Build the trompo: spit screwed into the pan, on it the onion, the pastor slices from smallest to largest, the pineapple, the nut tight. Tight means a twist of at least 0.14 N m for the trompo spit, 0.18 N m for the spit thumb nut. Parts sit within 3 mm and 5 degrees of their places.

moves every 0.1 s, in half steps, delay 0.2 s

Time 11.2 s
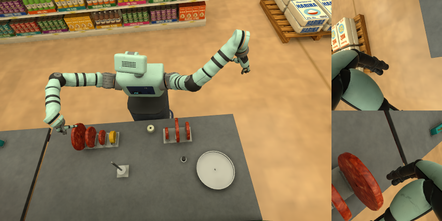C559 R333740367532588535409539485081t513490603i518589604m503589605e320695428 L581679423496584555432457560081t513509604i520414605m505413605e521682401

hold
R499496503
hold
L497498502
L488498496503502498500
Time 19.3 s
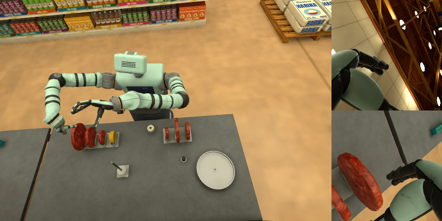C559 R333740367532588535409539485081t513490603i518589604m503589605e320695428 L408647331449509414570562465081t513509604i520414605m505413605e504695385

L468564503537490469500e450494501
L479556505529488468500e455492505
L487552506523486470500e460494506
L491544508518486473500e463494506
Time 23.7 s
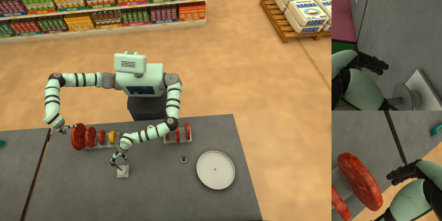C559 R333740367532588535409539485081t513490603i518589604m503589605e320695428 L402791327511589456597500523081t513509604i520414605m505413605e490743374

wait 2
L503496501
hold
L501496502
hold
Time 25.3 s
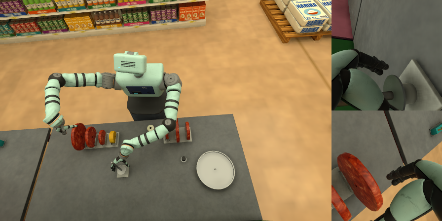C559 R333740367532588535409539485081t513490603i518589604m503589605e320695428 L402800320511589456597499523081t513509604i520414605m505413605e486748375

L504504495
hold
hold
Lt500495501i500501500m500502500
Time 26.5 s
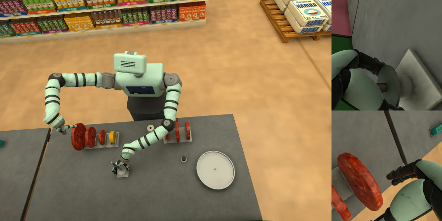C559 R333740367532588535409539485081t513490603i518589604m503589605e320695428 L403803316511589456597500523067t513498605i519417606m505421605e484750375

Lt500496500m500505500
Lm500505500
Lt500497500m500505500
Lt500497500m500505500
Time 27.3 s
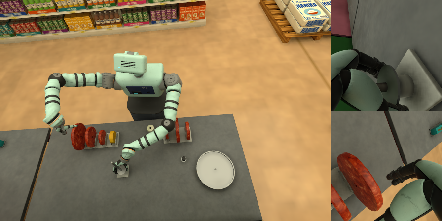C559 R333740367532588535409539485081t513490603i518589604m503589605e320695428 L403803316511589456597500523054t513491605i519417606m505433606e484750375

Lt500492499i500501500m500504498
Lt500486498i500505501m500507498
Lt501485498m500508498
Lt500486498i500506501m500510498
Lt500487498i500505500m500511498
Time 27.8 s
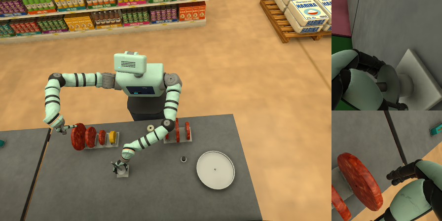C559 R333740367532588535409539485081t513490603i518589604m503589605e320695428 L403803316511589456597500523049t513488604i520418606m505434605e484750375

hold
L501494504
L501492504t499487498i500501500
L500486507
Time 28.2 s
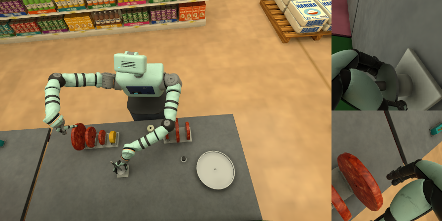C559 R333740367532588535409539485081t513490603i518589604m503589605e320695428 L403803316511589456597500523043t514485604i520424607m506436605e484750375

L498478508498502501500
L500470507494502499500
L501462509492500498500
L501454509489498498500
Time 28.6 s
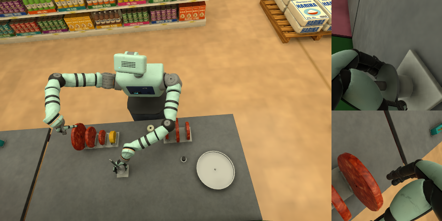C559 R333740367532588535409539485081t513490603i518589604m503589605e320695428 L403802316510589455597500523043t513485604i520424607m506436605e485749375

L503448508486498497500
L506430508489496498500
L510410508494494499500e508448494
L512398511497490499500e508438497
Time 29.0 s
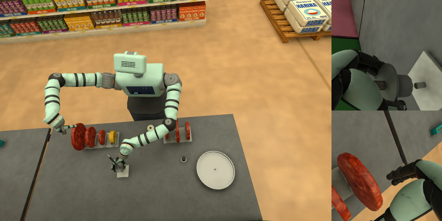C559 R332740367532588535409539485081t513490603i518589604m503589605e320695428 L403793317512585448597500523042t513485604i520424607m506436605e487745374

L516392513500486500500e504436499
L519392514500484500500
L519400514500482500500
L515422511502486499500
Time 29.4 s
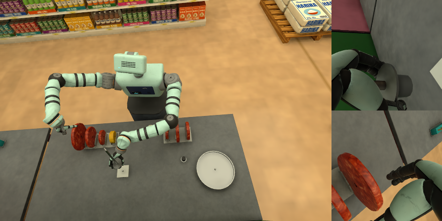C559 R333740367532588535409539485081t513490603i518589604m503589605e320695428 L405773319517583447595500530042t513485604i520424607m506436605e490732374

L513448508502490499500
L508474504
hold
L502494503
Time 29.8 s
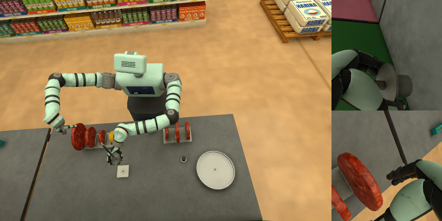C559 R333740367532588535409539485081t513490603i518589604m503589605e320695428 L409757321522583449592500540042t513484604i520423607m506436605e491722375

hold
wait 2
B499503499
B495512495
B491523490
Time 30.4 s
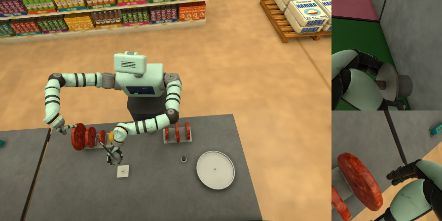C559 R333740367532588535409539485081t513490603i518589604m503589605e320695428 L409756321523583449591500540042t513484604i520423607m506436605e490722375

B486535486
B482545482
B480551479
B479555478
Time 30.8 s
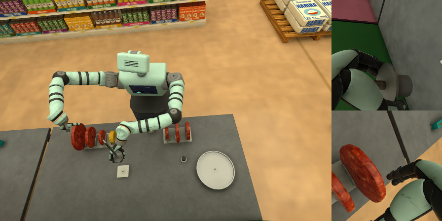C559 R338740373534588534409540488081t513490603i518589604m503589605e328695435 L413756325522583448593499538042t513484604i520423607m506436605e498721377

B479556477
B479555477
B481550480
B484542483
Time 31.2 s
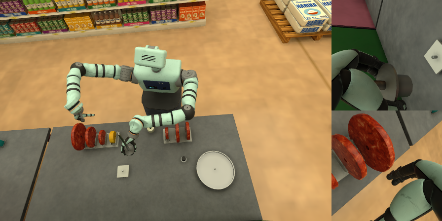C559 R358740388535588531408539494081t513490603i518589604m503589605e350695450 L429756335518583447595500531042t513484604i520423607m506436605e515722380

B487532487
B491521492
hold
hold
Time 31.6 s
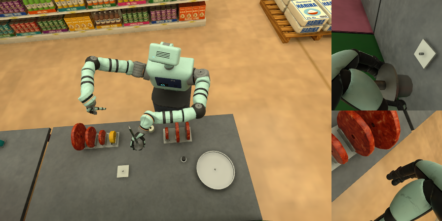C559 R373739398537588530408539499081t513490603i518589604m503589605e368695461 L442756342514583446596500526042t513484604i520423607m506436605e529722383

hold
hold
hold
hold
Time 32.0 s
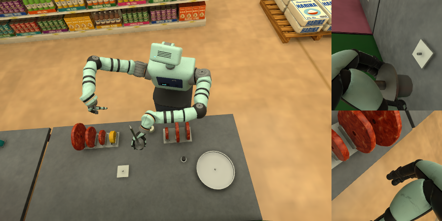C559 R373740399538588530408540499081t513490603i518589604m503589605e370695462 L441756342515583446597499526042t513484604i520423607m506436605e531722383

hold
hold
hold
R501504502 L501502502e495520496
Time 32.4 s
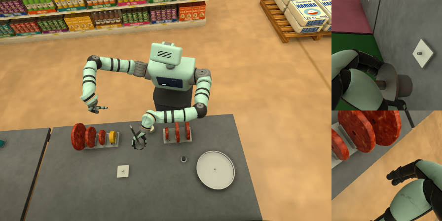C559 R374740399537588529408539499081t513490603i518589604m503589605e370695462 L442756342514583446597500526042t513484604i520423607m506436605e531722383

R503516501e499520488 L504516502e496554488
R504528499e496534488 L506530501e495580482
R504528499e496540491 L504528499e492580481
R502512503e498526497 L501510502e491558487
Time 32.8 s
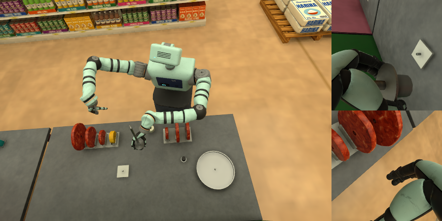C559 R373742399537588529408539499081t513490603i518589604m503589605e370697462 L442758342515583446597500526042t513484604i520423607m506436605e531727382

R503496508 L501492509e492532496
hold
L505490507
hold
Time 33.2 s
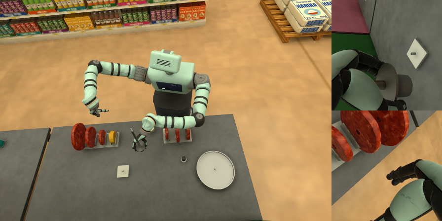C559 R373747399537588529408539499081t513490603i518589604m503589605e369703462 L442763342515583446597500526042t513484604i520423607m506436605e530740379

hold
L499498488500492500500
L501496477500482500500
L514496461501470502500
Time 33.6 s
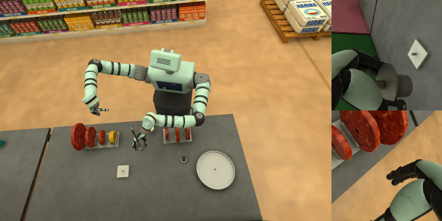C559 R374746399537588529408539499081t513490603i518589604m503589605e369702462 L442762342515583446597500526042t513484604i520423607m506436605e530740379

L533500446501460502500
L557504439501454502500
L576508440501454502500t499489499i501500500
L586512445501456502500
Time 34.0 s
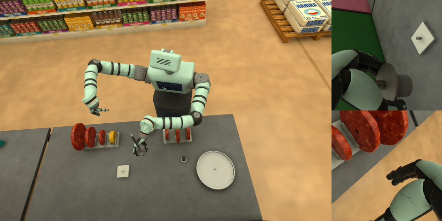C559 R374746399537588529408539499081t513490603i518589604m503589605e369702462 L445763333526583451589500546042t513484604i520423607m506436605e526739380

L591512452501458502500
L591512456501460502500
L592512461501460502500
L594514464501460502500e532504497
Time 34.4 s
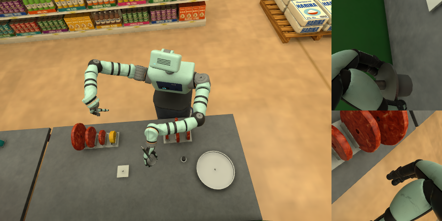C559 R374746399537588529408539499081t513490603i518589604m503589605e369702462 L463767320539584464568500573042t513484604i521423606m506436605e531740378

L595514466499460503500e532504497
R502496503 L598516469501460502500e528508498
L598518473501460502500e525510497
L598516476498460501500e526510499
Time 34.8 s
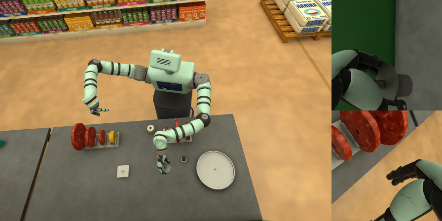C559 R374746399537588529408539499081t513490603i518589604m503589605e369702462 L484771312547585478543500590042t513484604i521423606m506436605e539741377

L600518479500458500500e522510500
L598518483501458502500e520510501
L599520488499456503500e520512501
L600520494498454501500e520512501
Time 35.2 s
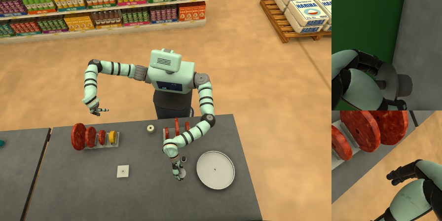C559 R374746399537588529408539499081t513490603i518589604m503589605e369702462 L506776306551586494512500599042t513484604i521423606m506436605e546743377

L599522499500454500500e518512502
L598524508500452500500e517514503
L596524516498450501500e519514504
L595526524498448501500e522516504
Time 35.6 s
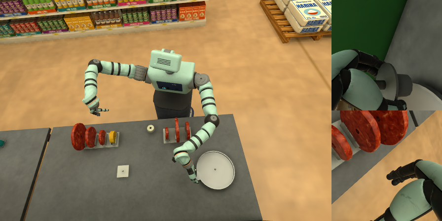C559 R374746399537588529408539499081t513490603i518589604m503589605e369703462 L528782304549587511478500597042t513484604i521423606m506436605e553745377

L590528535498446501500e522518504
L580528545500446500500t500489498i499501500e525516507
L567526551500450500500e527512508
L544518543500464500500
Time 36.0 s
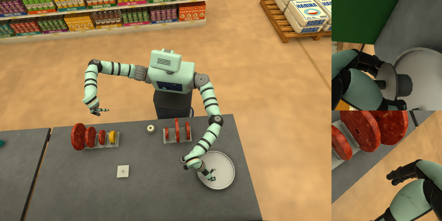C559 R374746399537588529408539499081t513490603i518589604m503589605e369703462 L549790309539587529441500581042t513484604i521423606m506436605e560749378

L525508529500478500500
L510500518500490500500
hold
hold
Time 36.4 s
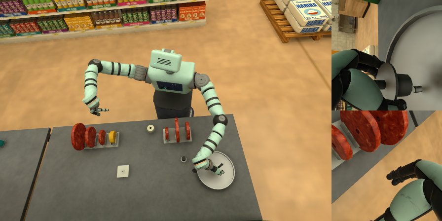C559 R374746399537588529408539499081t513490603i518589604m503589605e369702462 L559795317530588538421500561042t514484604i520423606m506436605e566750380

hold
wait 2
L499494506
hold
L499494506
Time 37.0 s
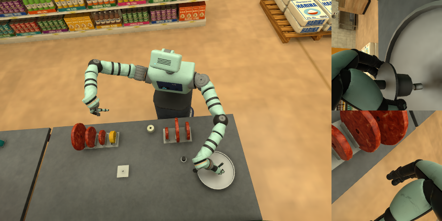C559 R374746399537588529408539499081t513490603i518589604m503589605e369702462 L560795318529587539420500560042t514484604i520423606m506436605e567750380

hold
L501492504
hold
L501496504
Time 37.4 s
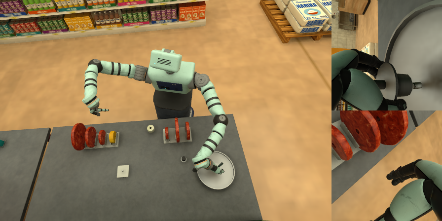C559 R374746399537588529408539499081t513490603i518589604m503589605e369702462 L559795318529587539420500560042t514484604i520423606m506436605e567750380

L500502507497498499500
L500504507496500501500
L500506507496500501500
L500504507497500499500
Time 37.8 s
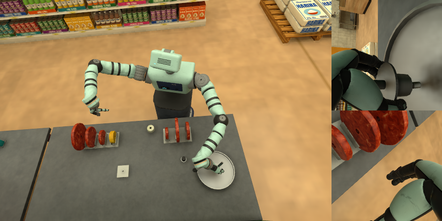C559 R374746399537588529408539499081t513490603i518589604m503589605e369702462 L559796319529588538420501560041t514484604i520423606m506436605e567751380

hold
hold
Lt498490499
hold
L499494503
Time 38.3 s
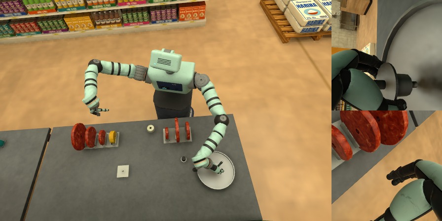C559 R374746399537588529408539499081t513490603i518589604m503589605e369702462 L559798319530588537420502560041t514484604i520423606m506436605e568751381

hold
hold
L498494504500500500500
L498494504502500499500
L498496504
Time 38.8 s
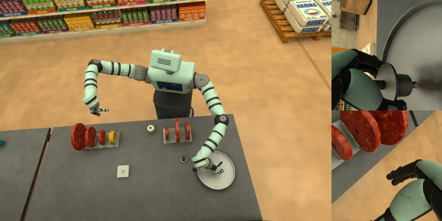C559 R374746399537588529408539499081t513490603i518589604m503589605e369702462 L559798319530588537420502560042t513484604i520423606m506436605e568751381

L498498504502500499500
L499500503
L499500503
L501500504
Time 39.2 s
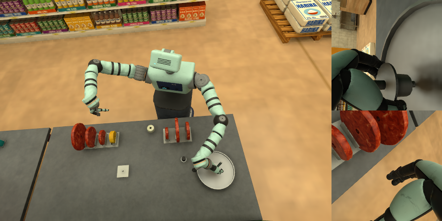C559 R374746399537588529408539499081t513490603i518589604m503589605e369702462 L559798319530587538420501560042t513484604i520423606m506436605e567752380

L501500504
hold
hold
Lt500489498
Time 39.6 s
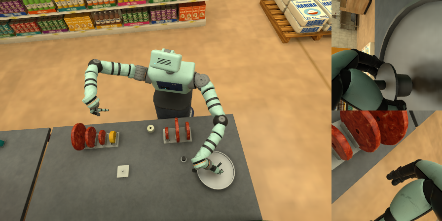C559 R374746399537588529408539499081t513490603i518589604m503589605e369702462 L559800319530587538420501560042t513484604i520423606m506436605e567753380

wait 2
L502500506490500507500t500491499m500508499
L503506508484500511500
L503504508488500508500t500492499i499500500
Lm500510498
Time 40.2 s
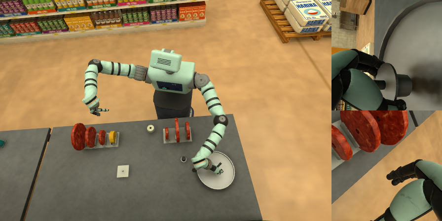C559 R374746399537588529408539499081t513490603i518589604m503589605e369702462 L559800319529589536420502560042t513484604i520423606m505436605e569753381

L499496503501508502500
L499496503501522502500m500509498
L499496503500540500500
L501496504500554500500
